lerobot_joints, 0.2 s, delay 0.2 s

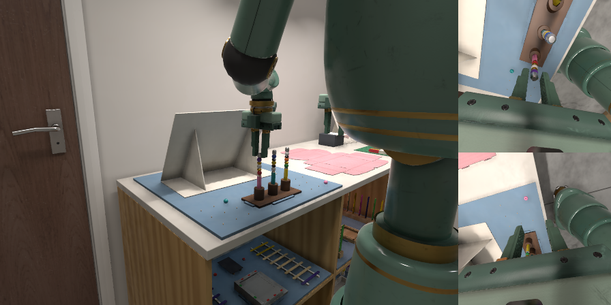R joints 9 17 -7 102 147 138 44, 378 -287 1010, 0 0 -100, -100 -8 0, 40. L joints 34 -3 -51 66 59 -110 6, 417 2 963, 0 1 -100, -97 -23 0, 22. Torso joints 564. Base. Camera -174 499 1142, 81 -53 -23, -55 -84 0
{"right_j1.pos": 9.4, "right_j2.pos": 17.4, "right_j3.pos": -7.1, "right_j4.pos": 102.3, "right_j5.pos": 146.6, "right_j6.pos": 138.4, "right_j7.pos": 43.6, "right_grip.pos": 36, "left_j1.pos": 34.5, "left_j2.pos": -2.9, "left_j3.pos": -51.4, "left_j4.pos": 65.6, "left_j5.pos": 59.4, "left_j6.pos": -110.2, "left_j7.pos": 5.7, "left_grip.pos": 20, "t1.pos": 564.1, "forward.pos": 0.0, "left.pos": 0.0, "turn_left.pos": 0.0}

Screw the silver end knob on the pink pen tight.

{"right_j1.pos": 9.4, "right_j2.pos": 17.4, "right_j3.pos": -7.1, "right_j4.pos": 102.4, "right_j5.pos": 146.6, "right_j6.pos": 138.4, "right_j7.pos": 43.6, "right_grip.pos": 36, "left_j1.pos": 33.2, "left_j2.pos": -4.1, "left_j3.pos": -48.3, "left_j4.pos": 65.4, "left_j5.pos": 57.3, "left_j6.pos": -111.3, "left_j7.pos": 19.9, "left_grip.pos": 20, "t1.pos": 564.1, "forward.pos": 0.1, "left.pos": -0.2, "turn_left.pos": 0.0}
